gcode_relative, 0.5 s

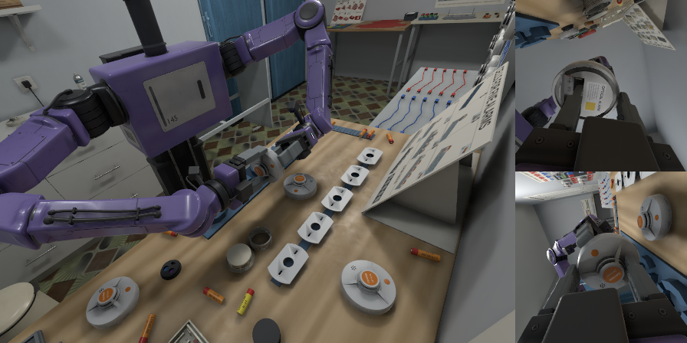R 440 -19 150, -5 99 -11, 2 -11 -99, 72. L 455 16 147, 5 -100 -1, 86 4 51, 53. Base. Camera 770 -317 485, -59 51 -62, 72 68 -13

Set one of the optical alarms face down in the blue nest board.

T1 G91 G1 X-0.6 Y-8.1 Z0.3 A0.1 B0.0 C-0.2 S89.9
T2 G91 G1 X0.0 Y0.0 Z0.0 A0.0 B0.0 C0.0 S43.5
